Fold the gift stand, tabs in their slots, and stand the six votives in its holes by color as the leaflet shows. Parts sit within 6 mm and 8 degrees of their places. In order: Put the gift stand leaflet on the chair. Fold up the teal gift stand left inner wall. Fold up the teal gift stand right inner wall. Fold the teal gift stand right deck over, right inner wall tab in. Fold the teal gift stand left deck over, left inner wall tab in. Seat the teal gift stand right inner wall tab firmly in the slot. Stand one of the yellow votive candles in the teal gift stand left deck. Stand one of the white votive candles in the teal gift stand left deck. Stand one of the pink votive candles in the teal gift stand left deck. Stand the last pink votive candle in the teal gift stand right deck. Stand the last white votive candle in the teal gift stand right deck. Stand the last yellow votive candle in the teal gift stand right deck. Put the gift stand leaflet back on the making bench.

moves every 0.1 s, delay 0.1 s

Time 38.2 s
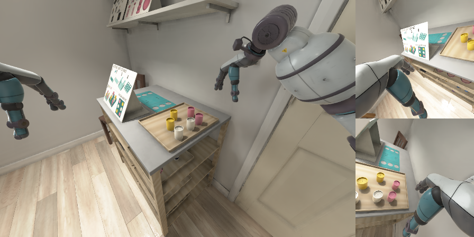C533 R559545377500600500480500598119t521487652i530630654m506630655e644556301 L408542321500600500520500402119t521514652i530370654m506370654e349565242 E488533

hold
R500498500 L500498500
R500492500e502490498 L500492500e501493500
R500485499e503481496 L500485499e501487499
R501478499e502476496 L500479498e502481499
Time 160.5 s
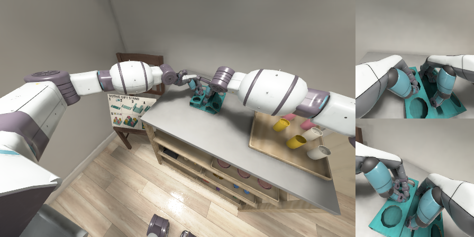C552 R551624390485599507544500590053t522508653i521608655m508554593e629554281 L540620396560574470456500410000t521452653i525432655m509446591e394565337 E522552

R498502502 L504504499
L502505498
L501506498
L501506498
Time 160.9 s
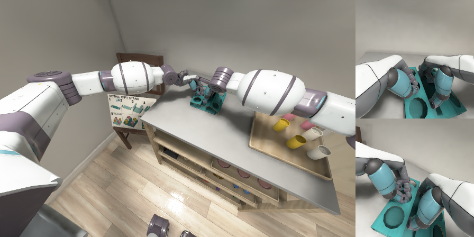C552 R551625391485599507545500589053t520507652i521608654m509554593e629555282 L541621396560574470456500410000t522451653i525432654m509446591e395566338 E522552

Rt502500501i502500501m500501499 L501506499
hold
Ri502500501 L501505499
hold
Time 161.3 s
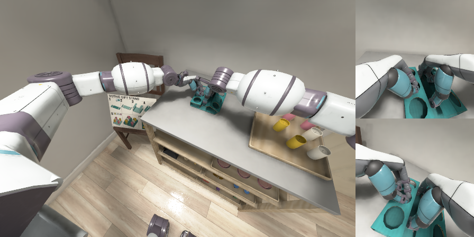C552 R551625391485599507545500589054t521507653i521609655m509555592e629555282 L541621396560574470456500410000t522451653i525433654m509446591e395566338 E522552

hold
R501499500t502500500m500499500 L501502499500501500500
R503498499500501500500 L502500499500502500500
Rm500499501
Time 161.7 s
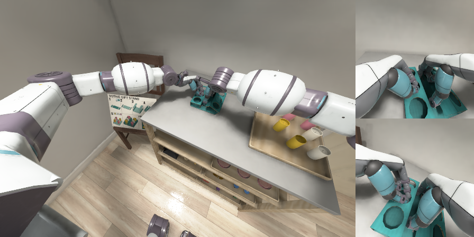C552 R551624391485599507545500589054t521507653i522608655m509555592e629555281 L542621395560574470455500411000t522451653i525433654m509446591e395566337 E522552

L500503500
Rt502501500 L500505500
L500506500
R499501501
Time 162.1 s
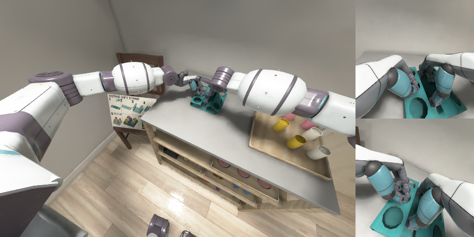C552 R552624390485599507546500589053t522508653i522608655m509554593e629554281 L542621396560574469454500411000t522451653i525433654m509446591e395566338 E522552

R498501501 L500505499
hold
R497501501m500501500 L500505498
R496500502i500499499 L501505498
R496500502 L501506498
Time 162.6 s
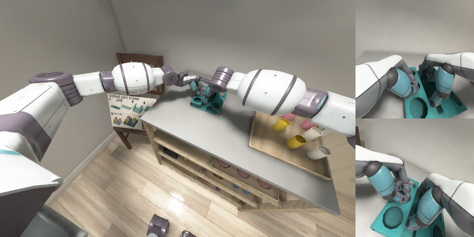C552 R551624391485599507546500589053t521508653i521608655m509554593e629554282 L542621396560574470454501411000t522450653i525433654m509446591e395567338 E522552

R496501502
R496501502 L502506498
R498500501i502500501m500500499 L502508498
R500500500 L502510498
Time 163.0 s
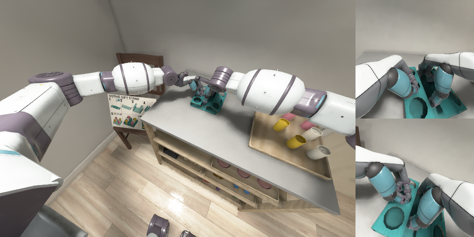C552 R551624391485599507546500589053t520508653i520608654m509555593e628554282 L542621396560574470454501411000t522450653i525433654m509446591e395567338 E522552

Rt504500501 L502510498
hold
Rm500499500
Rt504500500
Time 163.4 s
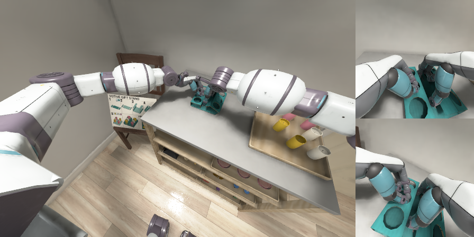C552 R551624391485599507546500589053t521508654i521609655m508554593e629554282 L542622396560574470454501411000t523450653i525434654m509446591e396567338 E522552

Ri502499500
R499502500
R500503500
R500506500
R500509500 L501509498
R500509500500501501500 L501506498
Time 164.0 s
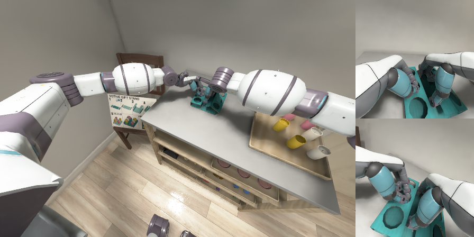C552 R552625391485599507546500589053t522508654i522608654m508554593e629555282 L542622396560574470454501411000t523450653i525434654m509446591e396567338 E522552

Rt502500500 L501504498499501501500e500496501
Ri500499501m500500501 L501501499
L501499500
L502499499
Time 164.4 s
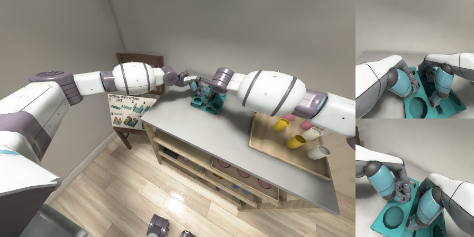C552 R552625391485599508546500589053t522507653i522608655m508554593e629555281 L542622395559574469454500411000t522449652i525433654m509446591e396566338 E522552

R499508500 L502500499
hold
Rt502501500 L502501499
Rm500501500
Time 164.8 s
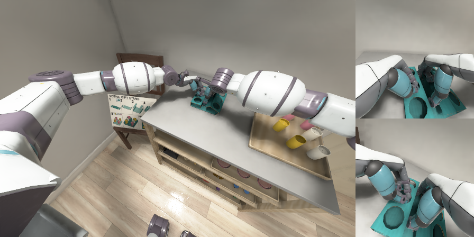C552 R552625391485599508546500589053t522507653i522608655m508554593e629555281 L542621395559574469453500411000t522450652i525432654m509446591e396566338 E522552

hold
Ri500500499
R500506500 L502505499
R500504500 L503508499
R501503500 L502509499
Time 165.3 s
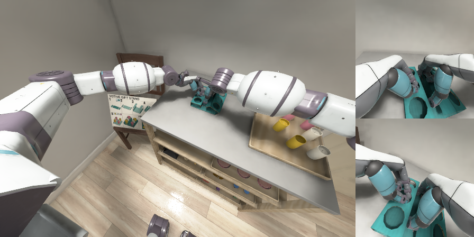C552 R552625391485599508546500589053t521508653i521608654m508555593e629555281 L543621395559574469453500412000t522450652i525433654m509446591e396566338 E522552

L502510499
R502505500m501500499 L502509498
R501507500 L502507498
R501508500t501500500 L503505498
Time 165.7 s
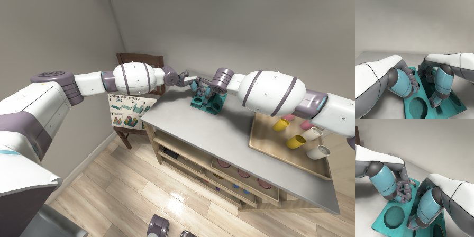C552 R552625391485599507546500589053t522508653i521608654m509555593e629555281 L543622395560574469453501412000t523450652i525434654m509446591e396567339 E522552

R500508500i500501501m500499500 L503503499
L502502499
L502501499
L502500499
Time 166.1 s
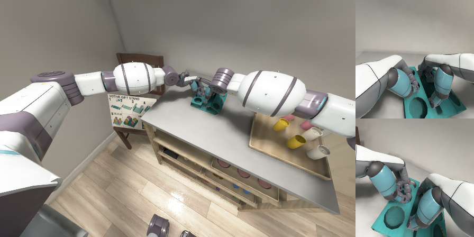C552 R552625390485599508546500589053t522508653i521607655m509554593e629555281 L543622395559574469454500411000t522450652i525433654m509446591e396566339 E522552

R501508500
Ri501502500 L502501499
L502503499
Rt501501501i501503500 L502505499
R501507500m499500500 L502507500
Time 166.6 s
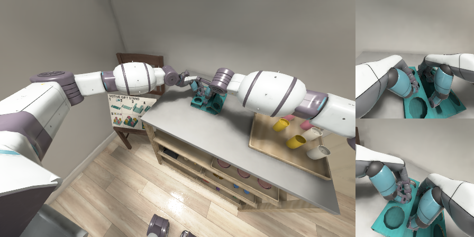C552 R552625391485598508546500589053t522507653i521607655m509554593e629555281 L543622395559574469453500411000t522450652i525433654m509446591e396566339 E522552

Rt500501501
hold
hold
Ri500502499
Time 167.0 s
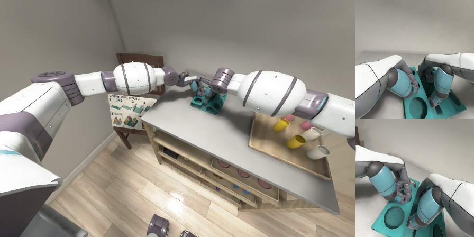C552 R552625391484598507547501588052t522509654i521608655m508554593e629555281 L543622395559574469453500412000t522450653i525434654m509446591e397567339 E522552

Rt499499499m501500500 L502507499
R501504500 L502508499
R502501500 L502509499
R504501500
R504501500
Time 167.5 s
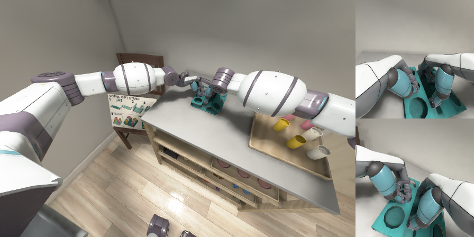C552 R552625390485599507546500589054t521508653i521610654m509554593e630555281 L543622395560574469453501412000t523451653i525434654m509446591e397567338 E522552

R503505500i500500501 L501507499
R502508500i500499500 L501505499
Ri500498500 L501504499
R502508501i500498500 L501502499
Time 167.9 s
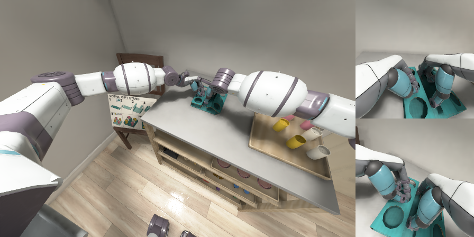C552 R553625390485599507546501589054t521507653i521610654m509554593e630555281 L543622395559574469453500412000t523450653i525434654m509446591e397567339 E522552

Rm500501500
Ri500498501 L502501500
Rt500502501 L502500500
L501500499
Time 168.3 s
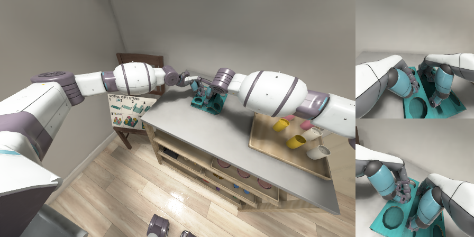C552 R553625390485599508546500589055t521506653i521608655m509555592e630555281 L543622395559574469453500412000t522450652i525433654m509446591e397567339 E522552

Rt501503501 L501502499
L501504500
R500507499m500500501 L501505500
R500506499t501503500 L500507500
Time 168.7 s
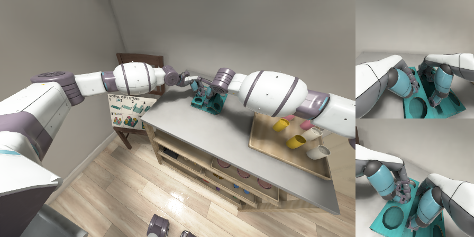C552 R553625390485599508546500589054t521507654i521609655m509555593e630555281 L543622395559574469453500412000t522450652i525433654m509446591e397567339 E522552

Rt501503500
R501506500 L500507500
hold
hold
